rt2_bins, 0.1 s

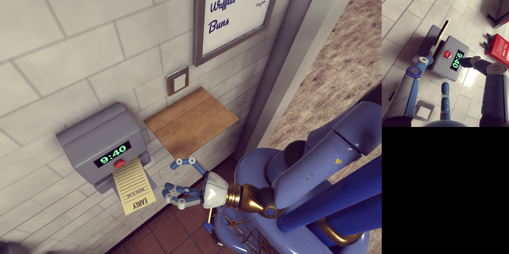R 227 420 42, 79 62 -5, 4 3 100, 63, tips 0 -38 155, 35 20 141, -35 20 140. Camera 37 509 600, 43 -36 -83, -63 -78 1

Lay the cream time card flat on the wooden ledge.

0 128 128 128 128 128 128 0 128 126 127 129 129 128 127 129 128
